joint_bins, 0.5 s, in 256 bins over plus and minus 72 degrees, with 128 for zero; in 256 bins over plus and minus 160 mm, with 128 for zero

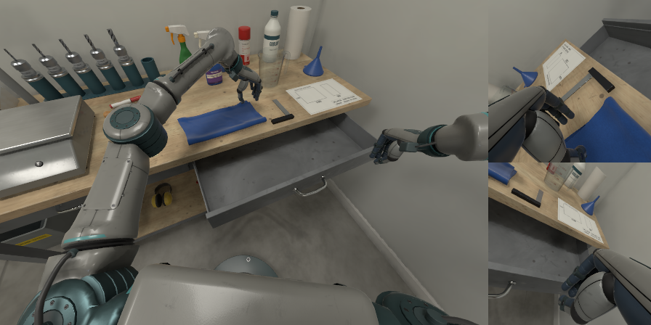R joints 47 107 147 126 71 73 -172, 455 -352 227, -1 -1 -100, 100 2 -1, 5, tips 15 37 122, 21 58 122, 4 58 123, -12 58 119, -28 60 108. L joints 101 14 88 40 -43 -78 -15, 716 44 227, 5 4 -100, -52 86 1, 45, tips 15 -18 122, 21 -78 123, 4 -77 123, -12 -78 119, -28 -80 107. Torso joints 711. Camera 123 7 610, 58 6 -81, 10 -100 0

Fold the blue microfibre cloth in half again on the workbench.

128 128 128 128 128 128 128 16 128 128 128 128 128 128 128 128 128 128 128 128 128 128 128 124 133 125 135 125 136 125 122 128 128 128 128 128 128 128 128 128 128 128 128 128 128 128 128
